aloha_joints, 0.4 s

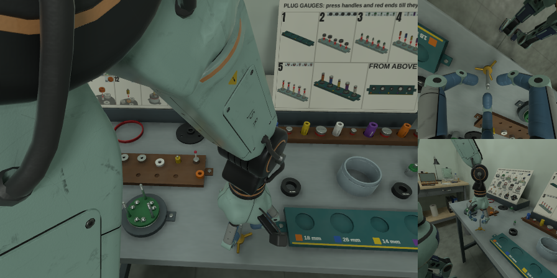R joints 29 10 133 7 30 -129, 283 -166 941, 0 0 -100, -6 100 0, 36, tips 0 -26 133, 22 13 133, -22 13 133. Torso joints 280. Base. Camera 27 -127 1467, 69 6 -72, 6 -100 -2
[0.512, 0.179, 2.326, 0.129, 0.527, -2.249, 0.25, 0.000, -0.026, 0.133, 0.022, 0.013, 0.133, -0.022, 0.013, 0.133, 0.280, 0.000, 0.000, 0.000]

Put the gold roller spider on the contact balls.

[0.508, 0.221, 2.338, 0.142, 0.472, -2.259, 0.25, 0.000, -0.026, 0.133, 0.022, 0.013, 0.133, -0.023, 0.013, 0.133, 0.280, 0.000, 0.000, 0.000]
